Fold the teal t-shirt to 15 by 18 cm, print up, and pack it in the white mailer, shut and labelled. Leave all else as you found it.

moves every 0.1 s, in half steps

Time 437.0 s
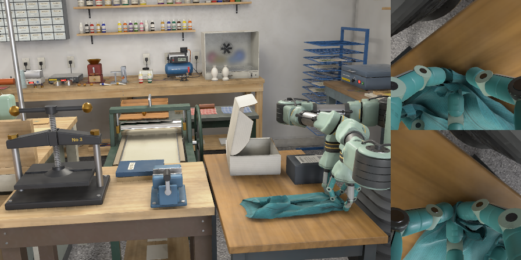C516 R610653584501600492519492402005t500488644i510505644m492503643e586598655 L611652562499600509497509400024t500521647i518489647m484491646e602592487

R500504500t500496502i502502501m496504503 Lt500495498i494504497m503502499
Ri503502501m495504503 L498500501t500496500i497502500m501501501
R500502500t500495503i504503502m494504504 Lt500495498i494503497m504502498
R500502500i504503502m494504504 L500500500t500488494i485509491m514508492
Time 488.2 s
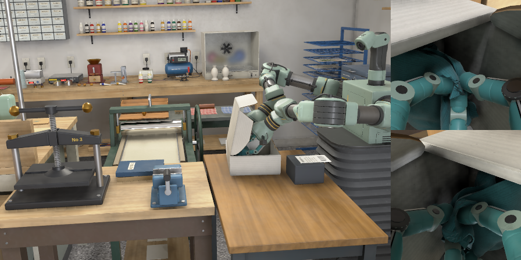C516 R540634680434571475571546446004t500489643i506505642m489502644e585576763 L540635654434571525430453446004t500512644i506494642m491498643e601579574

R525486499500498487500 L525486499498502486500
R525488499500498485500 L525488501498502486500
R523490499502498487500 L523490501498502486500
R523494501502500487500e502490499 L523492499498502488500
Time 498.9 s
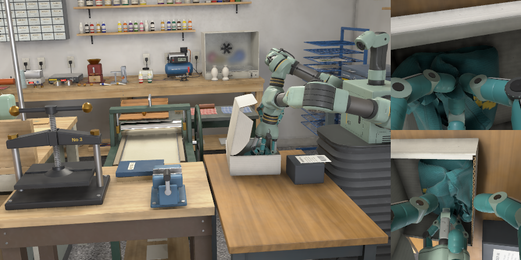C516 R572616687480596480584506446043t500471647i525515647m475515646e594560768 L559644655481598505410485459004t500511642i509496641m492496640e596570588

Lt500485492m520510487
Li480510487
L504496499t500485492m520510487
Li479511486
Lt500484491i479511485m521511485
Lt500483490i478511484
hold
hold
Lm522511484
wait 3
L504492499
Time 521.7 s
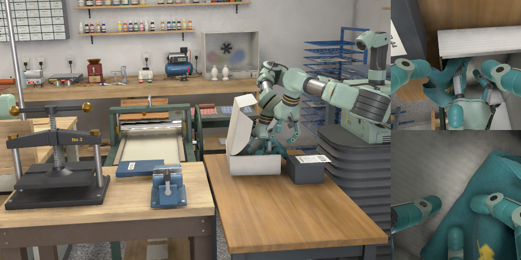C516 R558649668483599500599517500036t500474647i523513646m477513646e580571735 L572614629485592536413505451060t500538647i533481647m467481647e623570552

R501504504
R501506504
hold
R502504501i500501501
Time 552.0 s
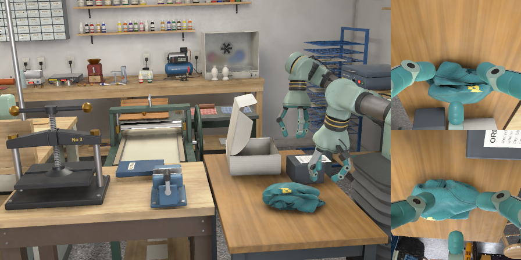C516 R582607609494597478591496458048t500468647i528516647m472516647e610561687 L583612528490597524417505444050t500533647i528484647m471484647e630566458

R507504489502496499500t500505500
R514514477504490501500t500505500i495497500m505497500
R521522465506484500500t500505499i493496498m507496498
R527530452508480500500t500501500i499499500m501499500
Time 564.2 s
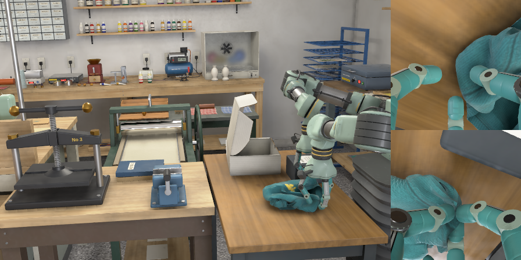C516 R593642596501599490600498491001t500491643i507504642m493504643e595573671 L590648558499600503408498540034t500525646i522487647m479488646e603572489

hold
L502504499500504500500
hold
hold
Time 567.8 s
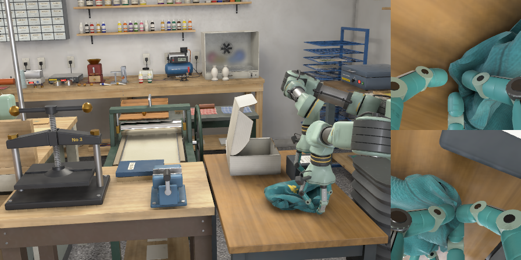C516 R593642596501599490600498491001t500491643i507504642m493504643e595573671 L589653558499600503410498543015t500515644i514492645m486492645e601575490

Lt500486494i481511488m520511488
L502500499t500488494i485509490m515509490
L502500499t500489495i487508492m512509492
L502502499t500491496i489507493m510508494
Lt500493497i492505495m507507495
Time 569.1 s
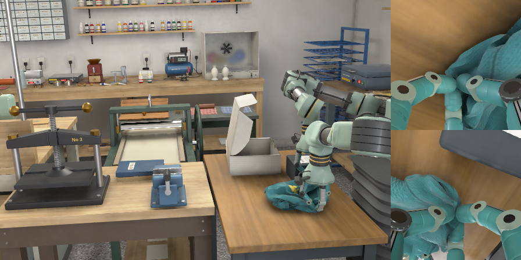C516 R593642596501599490600498491001t500491643i507504642m493504643e595573671 L589653558499600503410498543000t500509644i506495643m495494642e601575491

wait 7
L500504500
hold
hold
R500494500 L499496498
R500490500 L501486498500498500500
R499482498501500502500 L501472496501496502500
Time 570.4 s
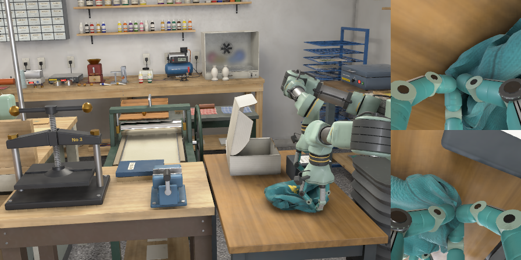C516 R593641596501599490600498491001t500491643i507504642m493504643e595573671 L588652558500600503410498543000t500509644i506495643m495494642e601574490

R499474498 L504458493502494501500
R499468496501500504500 L505446490503492503500
R499464496501502504500 L507440488503492503500
R499458496499502504500 L505436488503490503500
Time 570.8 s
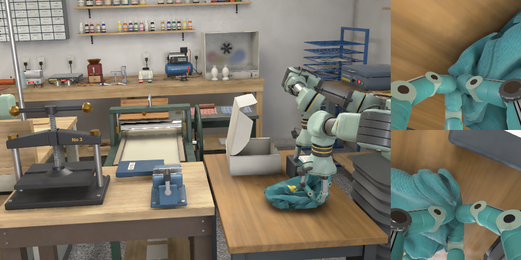C516 R592636596499600490600500490001t500491643i507504642m493504643e595570671 L589644557497600504408496538000t500509644i506495643m495494642e604570488

R498452494499502504500 L504434486503490503500
R498442492500502506500 L506426484504488505500
R497434490500502508500 L506420479504488507500
R497426490500502508500 L510412476504486507500
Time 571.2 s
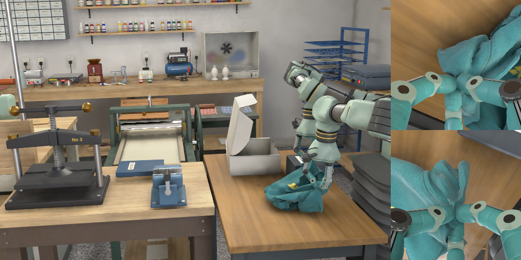C516 R591627595495599490599504489001t500491643i507504642m493504643e597564670 L589631554494600506406492532000t500509644i506495643m496494642e609563483

R499420490498502509500 L509408474505486509500
R497414489498504509500 L509404474505484509500
R499412490499504511500 L507402475503484510500
R500412492499504511500e528444489 L508404477502484508500
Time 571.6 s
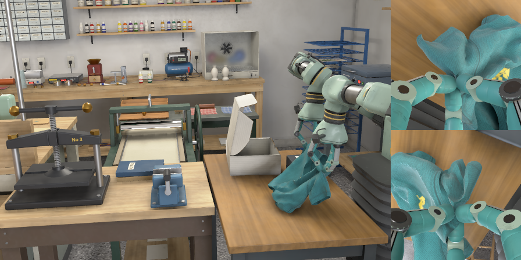C516 R590612593489599489599509487001t500491643i507504642m493504643e601556669 L590615549488599508404486523000t500509644i506495643m496494642e617556478

R500412494499502511500 L509404481502486508500
R503410495498502509500 L512404484504486507500
R503406495498502509500 L510400484505486509500
R505400496498504509500 L512392486503484510500
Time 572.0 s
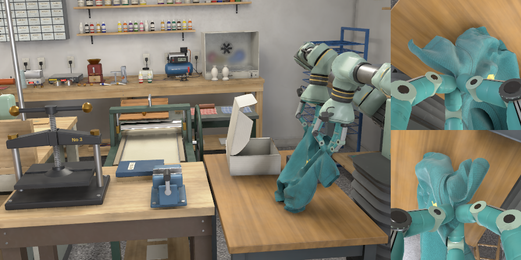C516 R590597592484598488598514486001t500491643i507504642m493504643e607546668 L592598546482598509403481514000t500509644i506495643m496494642e624548476

R507392496499504511500 L512388486503484510500
R510388497499504511500 L517384487503484510500e554444507
R510386497499504511500 L517384488503484510500
R510388497499504511500 L515386489503484510500
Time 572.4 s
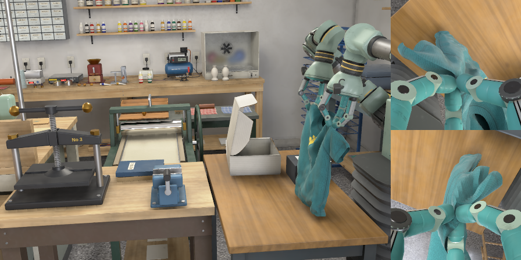C516 R591578591478597488596520483001t500491643i507504642m493504643e615537666 L594579544476597509403475504000t500509644i506495643m496494642e634539476

R510394497499504511500 L515394489502484508500
R508406498498504509500 L512406490502486508500
R508420498498504509500 L510418493500490506500
R506440500 L509438495500492506500
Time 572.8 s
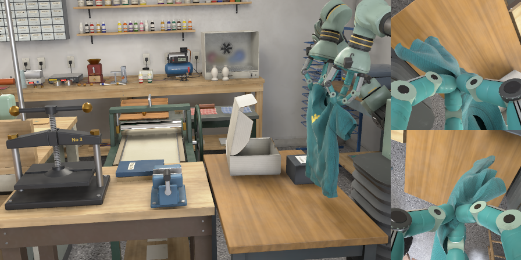C516 R592562591472595488595525481001t500491643i507504642m493504643e622529663 L595563542471595508404471496000t500509644i506496643m496494642e641531479

R504458501499502504500 L508456498
R502476501 L506476498501496502500
hold
hold
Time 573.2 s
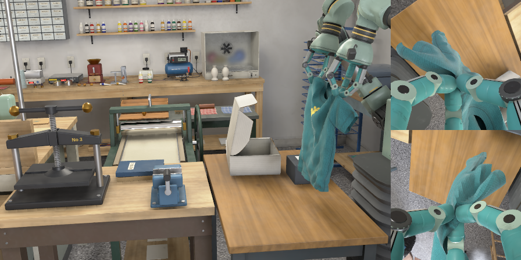C516 R592558591471595488594526480001t500491643i507504642m493504643e625526661 L596559542470595507405470494000t500509644i506496643m496494642e644529480

hold
hold
hold
hold
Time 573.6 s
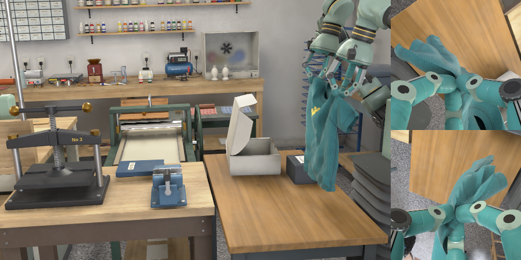C516 R592558591471595488594526480001t500491643i507504642m493504643e625526661 L596559542470595507405470494000t500509644i506496643m496494642e644529480

hold
L502498501
hold
hold
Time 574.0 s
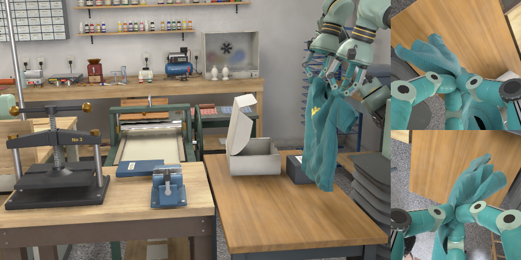C516 R592558591471595488594526480001t500491643i507504642m493504643e625526661 L596559542470595507405470494000t500509644i506496643m496494642e644529480

R507500502 L506500500
R509500503 L511500501
R516502504 L517502501
R523504506499500498500 L523502499
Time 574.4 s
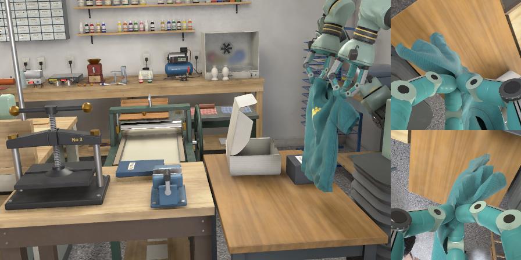C516 R593559591471595488594526480001t500491643i507504642m493504643e625527662 L597559542470595507405470494000t500509644i506496643m496494642e644529480

R529506506 L529506500499500498500
R536508508 L535506498
R538508509499500498500 L537508499501500498500
R541510511 L541508498501502498500
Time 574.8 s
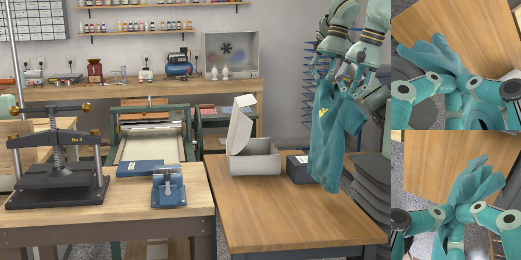C516 R599560592472595488595525480001t500491643i507504642m493504643e626527665 L603561542471595507404471494000t500509644i506496643m496494642e646529478

R541512511501498496500 L542510500
R542512508501498496500 L544510499499500496500
R540510509 L541508498499500496500
R538510509 L539508499501500496500
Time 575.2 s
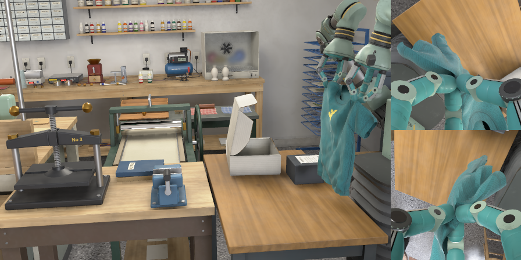C516 R606563594474596488595523481001t500491643i507504642m493504643e627528667 L610563541473596507404473495000t500509644i506496643m496494642e648530475

R534508509499500498500 L535508500
R529508506 L529506500
R520504504501500498500 L523504499499500498500
R516502504 L516502499
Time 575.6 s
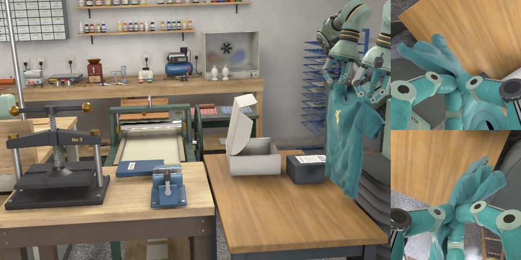C516 R610564595475596488596522481001t500491643i507504642m493504643e627528669 L614564541474596508404474495000t500509644i506496643m496494642e649531474

R509500503499500498500
hold
hold
hold
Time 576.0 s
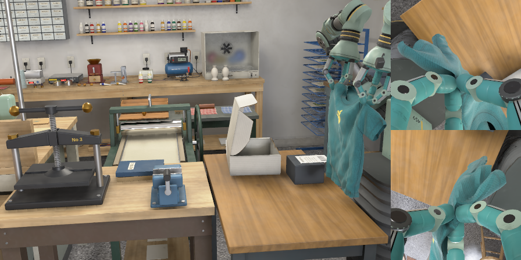C516 R611564595476596488596522481001t500491643i507504642m493504643e627528669 L615564541474596508403475495000t500509644i506496643m496494642e649531473

hold
hold
hold
hold
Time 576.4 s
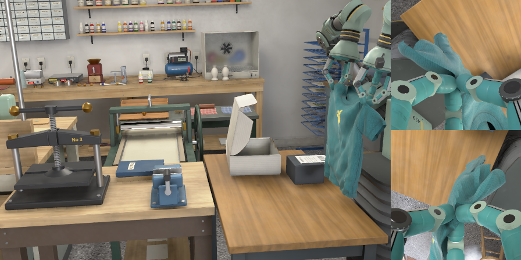C516 R611564595476596488596522481001t500491643i507504642m493504643e627528669 L615564541474596508403475495000t500509644i506496643m496494642e649531473

hold
hold
hold
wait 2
R503502503 L502500499
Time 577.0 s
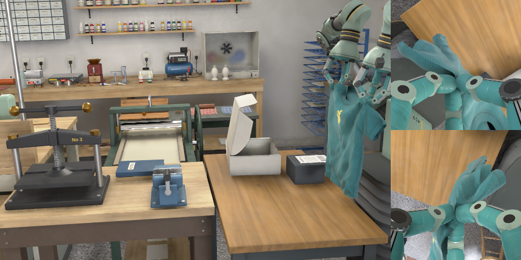C516 R611564595476596488596522481001t500491643i507504642m493504643e627528669 L615564541474596508403475495000t500509644i506496643m496494642e649531474

R501506504 L501504498
R498512507 L498512494
R494516508 L496518493
R492522509502500499500 L493522492
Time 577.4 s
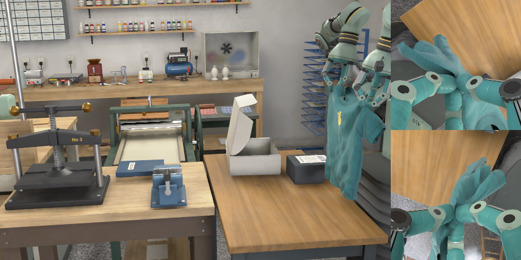C516 R610567596476596488596522481001t500491643i507504642m493504643e626529670 L614567540474596508403475495000t500509644i506496643m496494642e648532472

R490526507 L491524490
R481532506 L481530491
R470536503 L470538490
R457544503e475524506 L456544492
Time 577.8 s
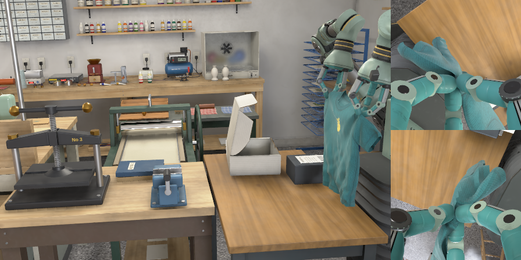C516 R606573597476596488596521481001t500491643i507504642m493504643e623532672 L610573538474596508403475495000t500509644i506496643m496494642e646535470

R448546501 L448546495501500498500
R451542502499500498500 L453542496e474522497
R461532501t500518489 L463532496e479516498
R479518500 L480516498
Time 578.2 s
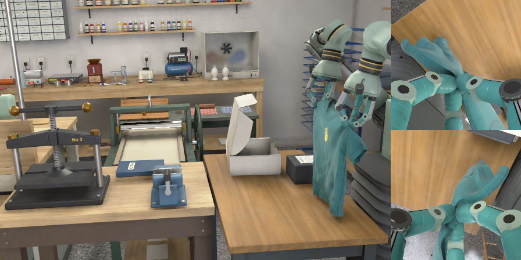C516 R597580597477597488596520481001t500491643i507504642m493504643e619536672 L602580537476597508403476495000t500509644i506496643m496494642e642539469

L494506500
hold
hold
hold
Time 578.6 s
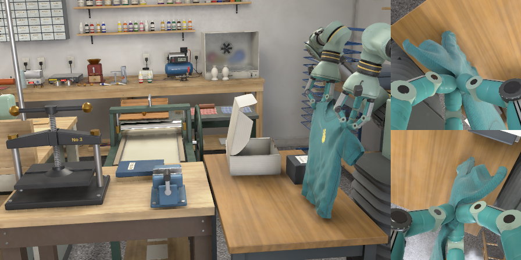C516 R597581597477597488596520481001t500491643i506504642m493504643e618537672 L602581537475597508403476495000t500509644i506496643m496494642e641540469

hold
hold
hold
R502496501
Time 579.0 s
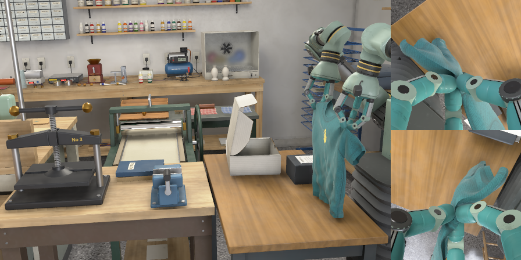C516 R597581597477597488596520481001t500491643i506504642m493504643e618537672 L601581537475597508403476494000t500509644i506496643m496494642e641540469

hold
hold
hold
hold
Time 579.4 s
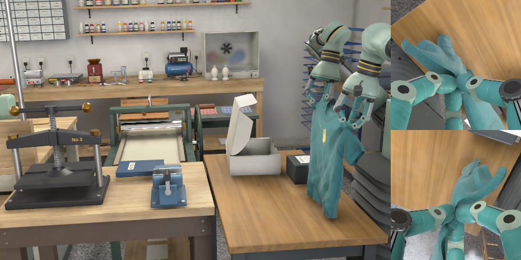C516 R597581597477597488596520481001t500491643i506504642m493504643e618537672 L601581537475597508403476495000t500509644i506496643m496494642e641540469

hold
hold
hold
hold
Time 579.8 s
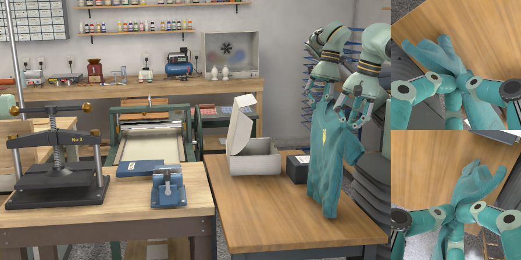C516 R597581597477597488596520481001t500491643i506504642m493504643e618537672 L601581537475597508403476495000t500509644i506496643m496494642e641540469

hold
hold
hold
hold
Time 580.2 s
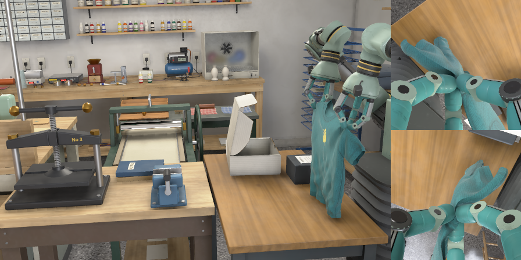C516 R597581597477597488596520481001t500491643i506504642m493504643e618537672 L601581537475597508403476495000t500509644i506496643m496494642e641540469

R509498502 L509496502
R515498502 L515496502
R528496502499500498500 L528496502499500498500
R539496503 L539496503
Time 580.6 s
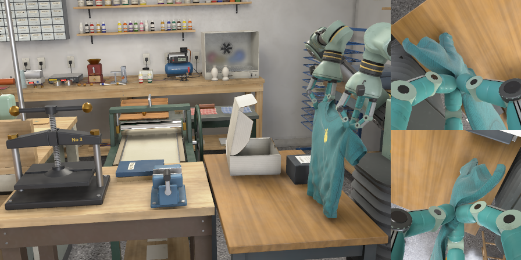C516 R599581597478597488596520481001t500491643i506504642m493504643e619537672 L604581537476597508403476495000t500509644i506496643m496494642e641539469

R549494504501500496500 L549496502499500496500
R552496505 L551496503499500496500
R551496503501500496500 L551494503501500496500
R547496504 L547496504501500496500
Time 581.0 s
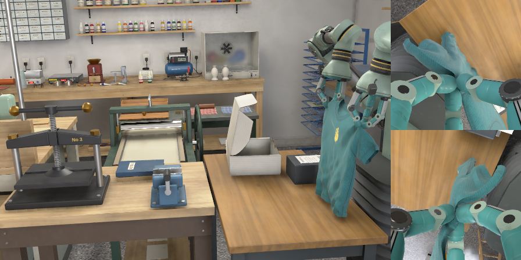C516 R608580598479597489596518481001t500491643i506504642m493504643e620536673 L612580538478597508403478495000t500509644i506496643m496494642e644539468

R539496503 L539496503
R528498504499500498500 L528498502
R517504501 L517502501
R509510502 L509510502
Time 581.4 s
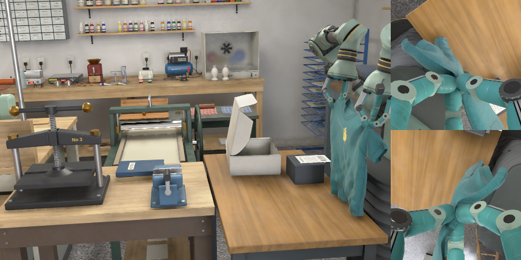C516 R612580598480597488597517481001t500491643i506504642m493504643e621535674 L617580538479597508402479495000t500509644i506496643m496494642e645538467

R504518501 L504518501
R500524500 L500526500
R494528500 L494528500
R485530500 L485530500
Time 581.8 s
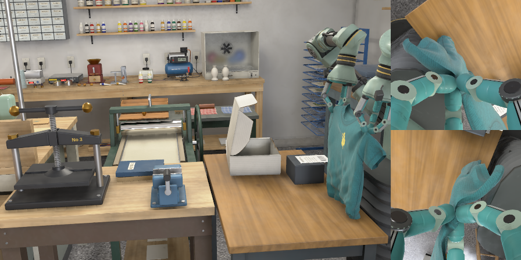C516 R611585598481597488597517481001t500491643i506504642m493504643e620537674 L616585538479597508402479495000t500509644i506496643m496494642e644540467

R471534500 L470532499
R458536498 L458536498
R447538497 L449538497
R443538496 L445540498e473522502
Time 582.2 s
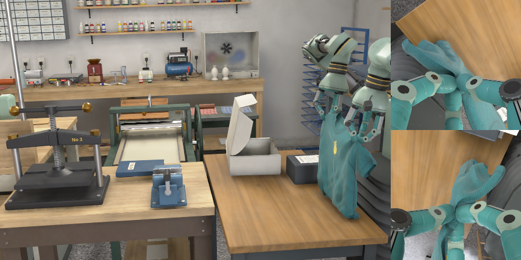C516 R604592597481597488597517481001t500491643i506504642m493504643e615541674 L609592538479597508402480495000t500509644i506496643m496494642e639544466

R443542496 L443542496500500500500
R443544496500500500500 L441544497
R441546497 L441546497
R434548497499500498500 L436548496499500498500
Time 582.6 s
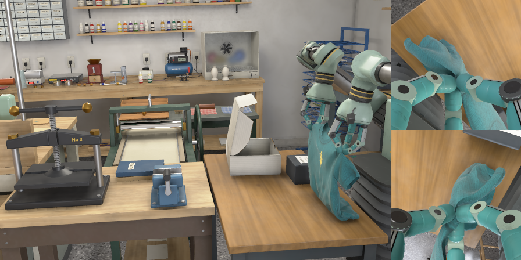C516 R593600597481598489597516481001t500491643i506504642m493504643e610546673 L598600537480598508402480495000t500509644i506496643m496494642e634548466

R432550497 L432550496
R430552496501500498500 L430552496499500498500
R430552496501500498500e469530486 L430552496501500498500
R432550496 L432550496
